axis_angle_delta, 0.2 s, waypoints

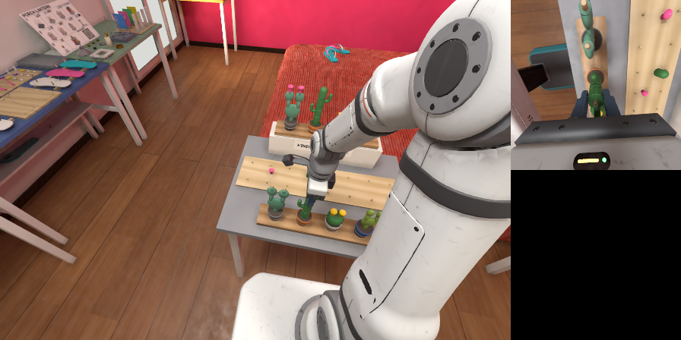R 396 55 169, 0 -1 -100, 100 -5 0, 27. Base. Camera -1 162 752, 63 10 -77, 16 -99 0

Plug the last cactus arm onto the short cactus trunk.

position: 0.0 0.1 -0.3; gripper: 1.9
base: 0.0 0.0 0.0
